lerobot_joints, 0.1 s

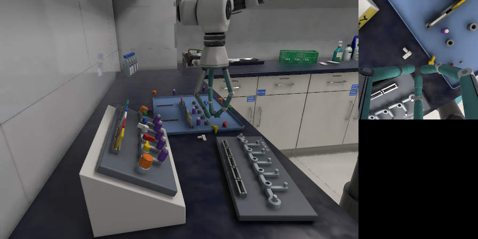R joints 77 63 -89 99 -97 81 33, 480 -300 79, -1 0 -100, -100 -5 1, 10, tips 0 -14 197, 9 6 196, -9 5 197. Torso joints 441. Base. Camera 867 217 326, -43 -82 -38, -88 47 -2
{"j1.pos": 77.3, "j2.pos": 63.2, "j3.pos": -88.9, "j4.pos": 99.0, "j5.pos": -97.2, "j6.pos": 80.9, "j7.pos": 33.1, "grip.pos": 6, "thumb_x.pos": 0.0, "thumb_y.pos": -13.8, "thumb_z.pos": 197.2, "index_x.pos": 9.2, "index_y.pos": 5.5, "index_z.pos": 196.5, "middle_x.pos": -8.7, "middle_y.pos": 5.4, "middle_z.pos": 196.5, "t1.pos": 440.7, "forward.pos": 0.0, "left.pos": 0.0, "turn_left.pos": 0.0}

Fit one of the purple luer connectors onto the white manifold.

{"j1.pos": 77.2, "j2.pos": 70.7, "j3.pos": -89.0, "j4.pos": 97.4, "j5.pos": -96.2, "j6.pos": 79.3, "j7.pos": -8.0, "grip.pos": 15, "thumb_x.pos": 0.0, "thumb_y.pos": -19.7, "thumb_z.pos": 199.3, "index_x.pos": 17.4, "index_y.pos": 9.6, "index_z.pos": 199.1, "middle_x.pos": -16.9, "middle_y.pos": 10.3, "middle_z.pos": 199.2, "t1.pos": 440.6, "forward.pos": 0.0, "left.pos": 0.1, "turn_left.pos": 0.0}
